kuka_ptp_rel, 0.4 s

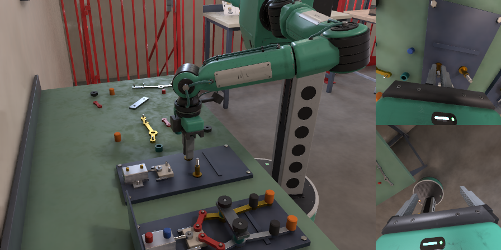R joints 94 64 -67 120 -75 112 -116, 456 -321 1143, -1 0 -100, -9 -100 0, 110. L joints 74 94 -87 103 88 -77 25, 426 614 899, 0 0 -100, -27 96 0, 12. Torso joints 629. Base. Camera 471 1393 1397, -5 -88 -47, -100 6 0

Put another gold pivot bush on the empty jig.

L: PTP_REL {A1 -0.39, A2 -0.19, A3 -0.28, A4 -0.27, A5 -0.02, A6 0.55, A7 -0.09}
L: GRIP(27.0)
